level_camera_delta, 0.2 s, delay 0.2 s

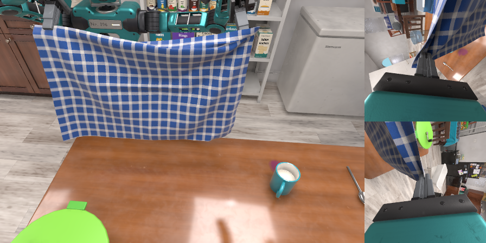R -389 271 687, -7 59 -80, -5 -80 -59, 2. L 176 271 642, 15 55 -82, 16 81 57, 3. Camera 761, 0 69 72, 100 -1 0

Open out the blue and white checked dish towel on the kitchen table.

R504468547492500501499 L504471546494500499503
